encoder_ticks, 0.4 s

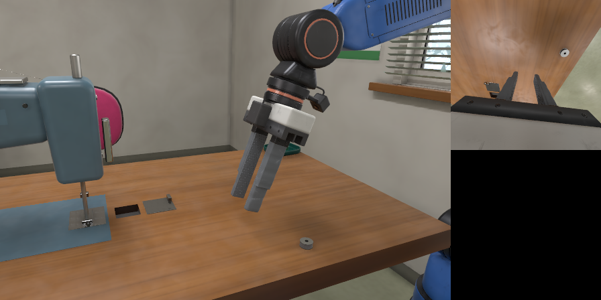R joints -84 0 108 2 52 -6, 324 544 55, 1 35 -94, -100 1 0, 45. Camera -123 774 299, 88 -37 -30, -39 -92 2
1088,2047,3280,2070,2634,1978,45

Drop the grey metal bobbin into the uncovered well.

992,1978,3348,2034,2639,2090,45
